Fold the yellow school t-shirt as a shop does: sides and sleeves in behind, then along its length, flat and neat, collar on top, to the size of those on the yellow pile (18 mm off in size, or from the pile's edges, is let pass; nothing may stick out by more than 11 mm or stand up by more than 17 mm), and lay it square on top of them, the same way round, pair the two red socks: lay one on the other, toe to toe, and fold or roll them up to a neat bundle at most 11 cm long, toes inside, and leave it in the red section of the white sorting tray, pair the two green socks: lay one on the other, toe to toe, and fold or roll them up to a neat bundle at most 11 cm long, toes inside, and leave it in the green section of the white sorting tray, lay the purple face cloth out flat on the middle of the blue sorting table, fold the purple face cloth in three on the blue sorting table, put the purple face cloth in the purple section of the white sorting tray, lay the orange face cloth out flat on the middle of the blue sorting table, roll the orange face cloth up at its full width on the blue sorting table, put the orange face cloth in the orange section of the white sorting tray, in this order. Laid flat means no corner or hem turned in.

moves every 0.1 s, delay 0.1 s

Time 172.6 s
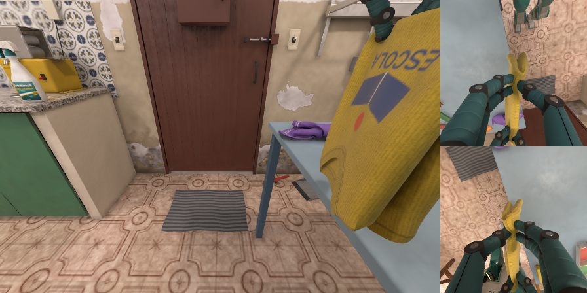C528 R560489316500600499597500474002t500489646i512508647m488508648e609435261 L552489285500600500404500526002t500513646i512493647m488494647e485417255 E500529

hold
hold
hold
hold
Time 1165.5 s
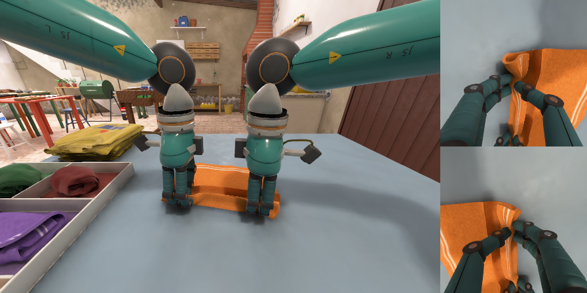C524 R518555308500600498483498401000t500488645i512506647m488504647e586483282 L482555314499600498517502599002t500509644i512489646m488491646e419470286 E500524

R502492503491500502500 L501492503491500502500
R501492503491500502500 L500492504491500501500i500506498
R501494504491500501500 L499494504491500501500
R501495504492500501500 L499496504492500501500m500506498
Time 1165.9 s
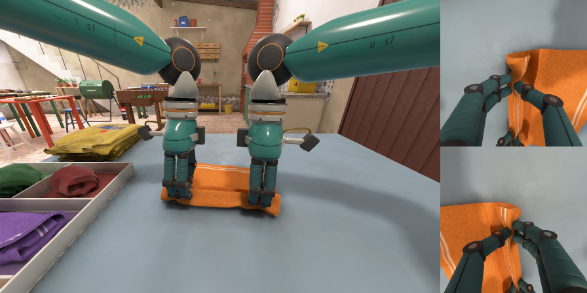C524 R518552309498599486483486402000t500488645i512506648m488504647e585482282 L482552315498599487517514598001t500508644i512490646m488491646e422470286 E500524

R501497503495500501500 L500498503495500501500
hold
hold
Lt500494498
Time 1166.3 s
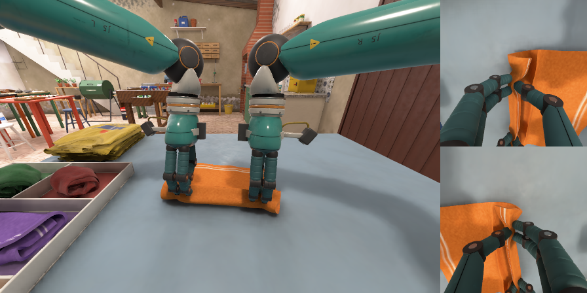C524 R519551310497598480484480403000t500488645i512506648m488504647e583482283 L482551316496598481517520597001t500508644i512490646m488491646e425471287 E500524

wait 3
R501501500 L500501500
hold
R500501500
hold
hold
R502500503496500501500 L501498505495499501500
R503499507492499502500 L502497510492499501500
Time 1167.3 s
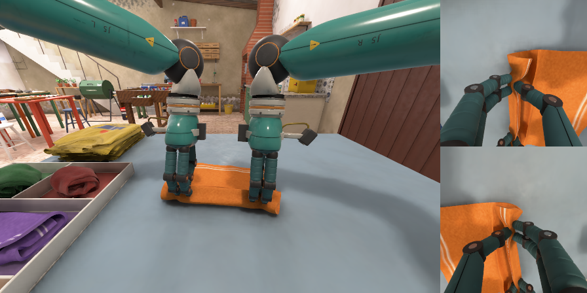C524 R519551310497598480483480403000t500489645i512506648m488504647e583482283 L482551316496598481517520597001t500508644i512489646m488491646e425471287 E500524

R503501510491499501500 L503500512491500501500
R502504510493500501500 L502504511493500501500
R502506509494500501500 L501505510494500501500
R502506509495500501500 L501505510495500501500
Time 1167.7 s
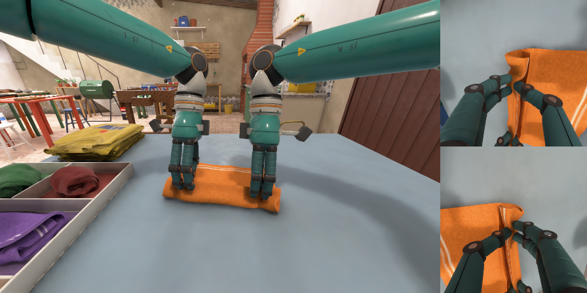C524 R520552314495595468485468407000t500489645i512506648m488504647e578484284 L483551321495595468515532593001t500508644i512489646m488491646e436476288 E500524

R502505508496500500500 L501506509496500501500
R502505507497500500500 L500505508497500501500
R501504505 L500504506
R501504504 L500503505
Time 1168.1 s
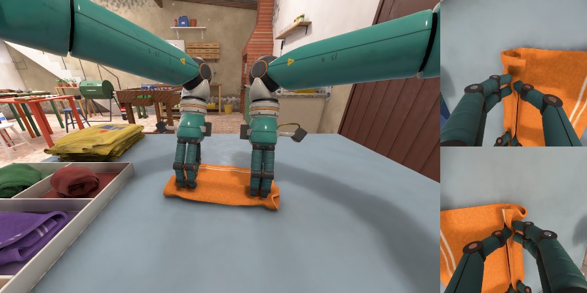C524 R520554317494593463485462409000t500489645i512506648m488505647e573486284 L483553324494593463515538591001t500508644i512489647m488491646e445480288 E500524

R500504503i500491496
R500503501
hold
hold
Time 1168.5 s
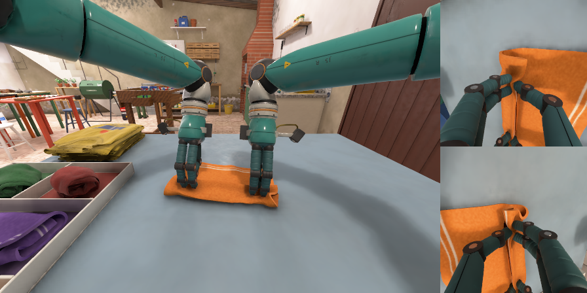C524 R520554318494593463485462409000t500489645i512506648m488505647e573486285 L483554325494593463515538591001t500508644i512489647m488491646e446480287 E500524

R500503501505501499500 L500501501505500499500
R499504503510501499500t500506498i500495497m500495497 L501501502510500499500t500498498i500504498m500504498
R500503504513501498500t500499500i500504499m500505499 L500500503513500498500t500504500i500499499m500498499
R501502504515500497500i500505499m500506499 L500501504515500497500t500507501i500497500m500495500
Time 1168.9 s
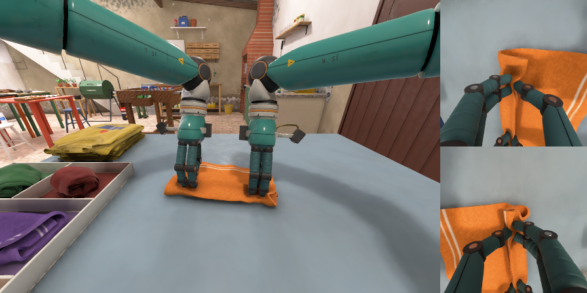C524 R520555319495596474484474405000t500489645i512507647m488506647e576485284 L483554326495597474516526595002t500509644i512489646m488491646e438477288 E500524

R502501505515500497500t500489501i500514500m500515500 L501501506515500497500t500513502i500490501m500488501
R502500506514500498500t500494501i500507500m500508500 L502500506513500498500t500508501i500494500m500492501
R502499508513500499500t500485501i500515500m500515500 L502499506512500498500t500510500i500488500m500486500
R501499508511500499500t500494500i500509499m500509499 L502498507511500498500t500503500i500494500m500495500
